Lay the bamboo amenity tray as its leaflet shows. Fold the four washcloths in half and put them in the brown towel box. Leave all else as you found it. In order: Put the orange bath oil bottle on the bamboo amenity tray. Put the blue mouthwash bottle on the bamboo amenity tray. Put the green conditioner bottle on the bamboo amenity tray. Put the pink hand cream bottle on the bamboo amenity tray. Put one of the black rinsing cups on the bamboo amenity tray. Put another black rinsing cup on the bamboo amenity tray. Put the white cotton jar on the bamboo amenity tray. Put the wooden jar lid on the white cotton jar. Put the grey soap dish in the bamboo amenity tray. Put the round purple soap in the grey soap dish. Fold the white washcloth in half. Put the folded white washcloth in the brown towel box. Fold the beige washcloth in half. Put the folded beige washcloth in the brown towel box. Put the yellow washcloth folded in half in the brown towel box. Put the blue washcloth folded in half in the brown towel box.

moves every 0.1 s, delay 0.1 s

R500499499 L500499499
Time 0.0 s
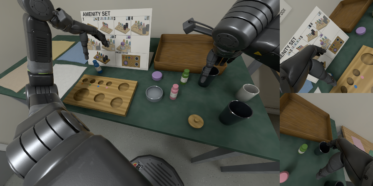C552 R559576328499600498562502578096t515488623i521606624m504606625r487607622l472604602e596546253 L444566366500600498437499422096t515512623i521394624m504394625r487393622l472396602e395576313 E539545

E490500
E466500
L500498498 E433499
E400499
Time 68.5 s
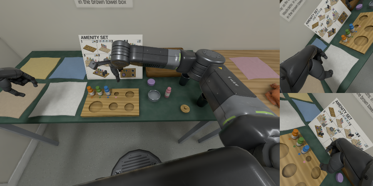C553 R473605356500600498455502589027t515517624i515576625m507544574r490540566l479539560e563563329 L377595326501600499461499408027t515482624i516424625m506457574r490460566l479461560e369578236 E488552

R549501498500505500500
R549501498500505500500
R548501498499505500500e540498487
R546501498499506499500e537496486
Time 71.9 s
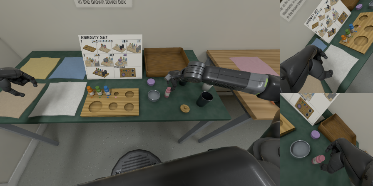C553 R548625355501600498478503597027t515517624i515576625m507544574r490540566l479539560e621564294 L377595326501600499461499408027t515482624i516424625m506457574r490460566l479461560e368578236 E488552

R501510500
R501506501
hold
hold
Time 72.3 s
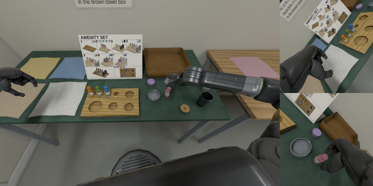C553 R548629356501600498478502598027t515517624i515576625m507544574r490540566l479539560e621565295 L377595326501600499461499408027t515482624i516424625m506457574r490460566l479461560e368578236 E488552

hold
Rt500505500i500495500
hold
hold
Rt499504500i500495500
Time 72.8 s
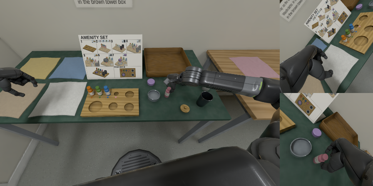C553 R548629356501600498478502598021t515521624i515572625m507544574r490540566l479539560e620565295 L377595326501600499461499408027t515482624i516424625m506457574r490460566l479461560e368578236 E488552

hold
Rt500503500i500495500
Rt500504500i500495500
Rt500504500i500495500
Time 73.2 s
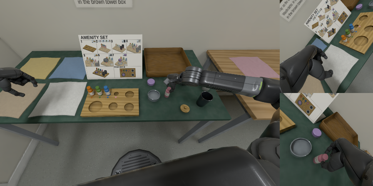C553 R548629356501600498478502598016t515525624i515567625m507544574r490540566l479539560e620565295 L377595326501600499461499408027t515482624i516424625m506457574r490460566l479461560e368578236 E488552

Rt500504500i500495500
Rt500504500i500495500
Rt500499500i500499500
Rt500507498i501492497m500500499r500500499l500500499
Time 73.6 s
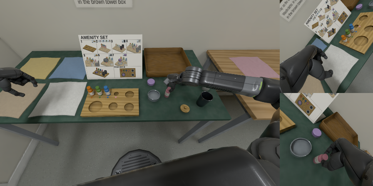C553 R548629356501600498478502598010t515528625i515563626m507544574r490540566l479539560e620565295 L377595326501600499461499408027t515482624i516424625m506457574r490460566l479461560e368578236 E488552

Rt502516495i503485494m500500497r500500497l501500497
Rt502522493i503480492
Rm500500497r500500497
Rm500500497r500500497l501500497
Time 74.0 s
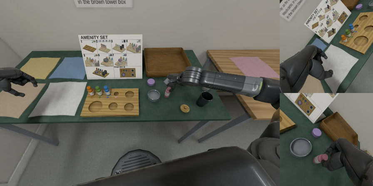C553 R548629356501600498478502598008t515529624i516561625m507544572r490540563l479539557e620565295 L377595326501600499461499408027t515482624i516424625m506457574r490460566l479461560e368578236 E488552

Rm500500497
Rm500500497r500500497
Rm500500497r500500497l500500498
R500498499
R501494499m500500497r500501497l500501498
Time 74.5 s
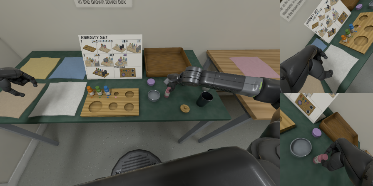C553 R548629356501600498478502598008t515529624i515561625m507544568r490540560l479539555e620565295 L377595326501600499461499408027t515482624i516424625m506457574r490460566l479461560e368578236 E488552

R501488500
R501481500m500500497l500501499
R500476499
R492474499m500501498r499501499l500501499
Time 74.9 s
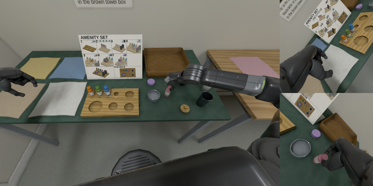C553 R548625356501600498478502598008t515529624i515561625m507544565r490541557l479540552e621564294 L377595326501600499461499408027t515482624i516424625m506457574r490460566l479461560e368578236 E488552

R483475499500499500500
R472480499500497500500
R465486499500496500500r500502499l500501499
R461492499500496500500e477504526
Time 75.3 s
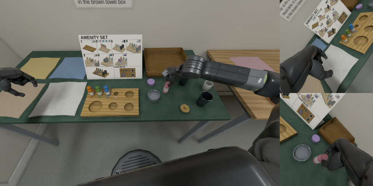C553 R542616355501600498476502597009t515529624i515561625m507545563r490542557l478541552e618563298 L376595326500600499461499408027t515482624i516424625m506457574r490460566l479461560e368578236 E488552

R460496499500496500500e474503527
R460498499500496500500e472503526
R461498499500495500500
R461498500500495501500
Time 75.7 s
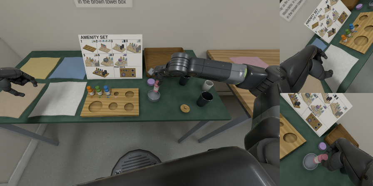C553 R526614355501600498471502596009t515529624i515561625m507545563r490543556l478542551e608564309 L377595326500600499461499408027t515482624i516424625m506457574r490460566l479461560e368578236 E488552

R460499500500495501500
R459500501500495500500
R460500502501495500500
R460500501501495500500
